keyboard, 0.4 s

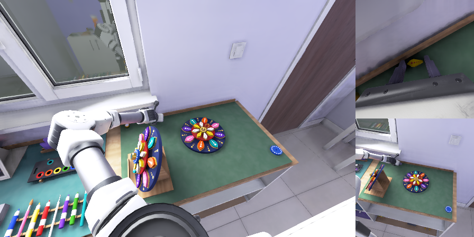R -141 656 654, 2 75 67, 100 0 -2, 49. Base. Camera 1437, 0 71 71, 100 0 0

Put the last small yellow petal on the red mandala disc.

> f2 w1 x13
